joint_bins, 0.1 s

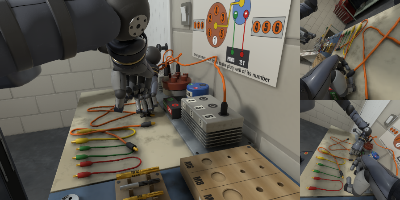R joints 30 80 -26 113 116 -75 -41, 391 -307 144, -16 7 -98, 34 94 1, 11, tips 17 28 107, 17 66 107, 6 43 74, -10 40 66, -21 39 59. L joints 68 14 -85 77 104 -61 -77, 484 -85 4, 14 -14 -98, 58 81 -3, 12, tips 17 -28 106, 17 -66 108, 6 -44 75, -10 -40 66, -22 -39 59. Torso joints 705. Base. Camera 372 -721 321, 18 91 -37, 98 -21 -6

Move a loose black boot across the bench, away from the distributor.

128 128 128 128 128 128 128 30 128 128 128 128 128 128 128 128 128 128 128 128 128 128 128 128 128 128 128 128 128 128 33 128 128 128 128 128 128 128 128 128 128 128 128 128 128 128 128 128 128 128
